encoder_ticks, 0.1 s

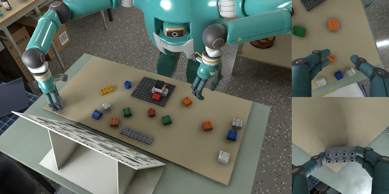R joints 96 69 -65 71 90 -89 -17, 611 -359 38, 0 0 -100, 76 65 0, 59, tips 0 -38 145, 12 38 146, -12 38 147. L joints 126 84 -89 120 106 -83 27, 441 229 127, 0 0 -100, -82 57 0, 44, tips 0 31 146, 12 -30 147, -12 -30 147. Torso joints 384. Base. Camera 1056 305 784, -59 -31 -75, -38 92 -8
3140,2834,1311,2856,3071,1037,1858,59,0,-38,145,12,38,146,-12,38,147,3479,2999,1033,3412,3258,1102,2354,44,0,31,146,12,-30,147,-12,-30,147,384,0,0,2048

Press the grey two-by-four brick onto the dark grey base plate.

3148,2837,1315,2856,3074,1026,1858,44,0,-27,143,12,28,145,-12,28,146,3479,2999,1033,3412,3258,1102,2354,44,0,31,146,12,-30,147,-12,-30,147,384,0,0,2048
